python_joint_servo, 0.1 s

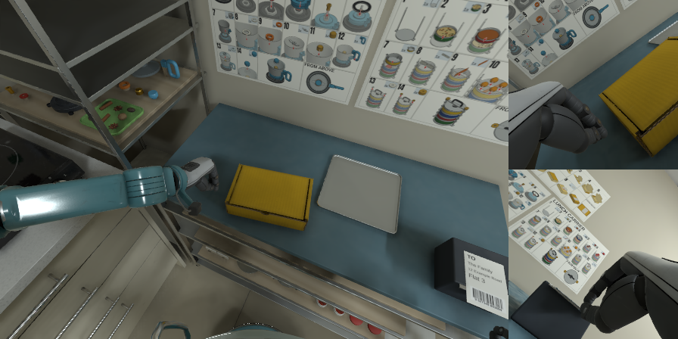R joints -39 60 -51 99 -93 -108 149, 150 -451 84, 80 -38 -47, 42 -20 88, 0, tips 16 40 121, 18 52 121, 6 43 72. L joints 59 45 -88 109 17 -44 71, 474 109 88, 11 -20 -97, -92 34 -17, 0, tips 13 -49 121, 21 -46 124, 5 -50 125. Torso joints 391. Base. Head 0 52. Camera 117 0 620, 62 0 -79, 0 -100 0
right.servo_j([-0.688, 1.048, -0.891, 1.723, -1.620, -1.889, 2.608])
right.gripper.move(0.000)
right.move_thumb(0.016, 0.040, 0.121)
right.move_index(0.018, 0.052, 0.121)
right.move_middle(0.006, 0.043, 0.072)
left.servo_j([1.025, 0.788, -1.541, 1.900, 0.305, -0.760, 1.240])
left.gripper.move(0.000)
left.move_thumb(0.013, -0.049, 0.121)
left.move_index(0.021, -0.046, 0.124)
left.move_middle(0.005, -0.050, 0.125)
torso.move(0.391)
base.move(0.000, 0.000, 0.000)
head.move(0.001, 0.908)

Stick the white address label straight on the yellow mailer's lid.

right.servo_j([-0.688, 1.049, -0.892, 1.726, -1.617, -1.888, 2.605])
right.gripper.move(0.011)
right.move_thumb(0.015, 0.028, 0.125)
right.move_index(0.015, 0.065, 0.125)
right.move_middle(0.006, 0.044, 0.075)
left.servo_j([1.117, 0.826, -1.590, 1.876, 0.408, -0.617, 1.086])
left.move_thumb(0.020, -0.077, 0.104)
left.move_index(0.018, -0.026, 0.112)
left.move_middle(0.005, -0.038, 0.118)
head.move(0.002, 0.908)
